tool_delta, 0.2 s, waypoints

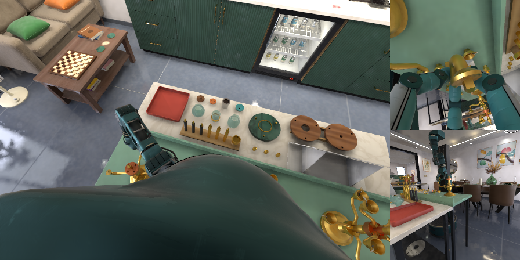R -194 768 292, 54 83 -14, 82 -47 33, 10, tips 0 -10 152, 7 4 153, -19 11 154. Base. Camera 1719, 0 89 46, 100 0 0

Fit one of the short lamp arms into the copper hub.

R499491481501499503490t500503499i497499499m502499499 B500500500
